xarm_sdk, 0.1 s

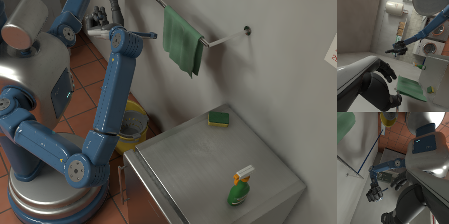R 392 81 1419, -44 80 41, -50 16 -85, 92, tips 22 10 177, 34 123 178, 9 123 178, -14 57 94, -31 55 85. L 299 319 1357, 79 -5 -61, -34 80 -50, 52, tips 22 -30 176, 33 -103 178, 9 -103 178, -14 -57 94, -30 -56 84. Camera 846 -1044 2176, -11 65 -75, 98 22 4
right.set_servo_cartesian([391.8, 81.1, 1419.1, -64.3, 19.3, 37.6])
right.set_gripper_position(573)
right.move_thumb(21.6, 10.0, 177.0)
right.move_index(33.5, 123.1, 178.3)
right.move_middle(8.8, 123.3, 177.9)
right.move_ring(-14.0, 56.8, 94.1)
right.move_little(-30.6, 55.4, 84.9)
left.set_servo_cartesian([298.7, 318.7, 1356.6, -140.5, 37.9, -130.1])
left.set_gripper_position(327)
left.move_thumb(21.6, -29.5, 176.4)
left.move_index(33.5, -103.2, 177.8)
left.move_middle(8.6, -103.4, 177.7)
left.move_ring(-13.9, -56.8, 94.1)
left.move_little(-29.9, -55.6, 84.4)

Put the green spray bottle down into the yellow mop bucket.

right.set_servo_cartesian([394.4, 74.7, 1448.7, -58.4, 22.9, 39.7])
right.move_thumb(21.7, 9.6, 177.2)
right.move_index(33.5, 123.2, 178.3)
right.move_middle(8.6, 123.3, 178.0)
right.move_ring(-14.4, 56.7, 94.4)
right.move_little(-30.3, 55.5, 85.0)
left.set_servo_cartesian([285.0, 335.3, 1328.2, -137.5, 37.7, -133.3])
left.set_gripper_position(324)
left.move_thumb(21.6, -30.4, 176.7)
left.move_ring(-14.7, -56.9, 93.8)
left.move_little(-29.8, -55.6, 84.8)
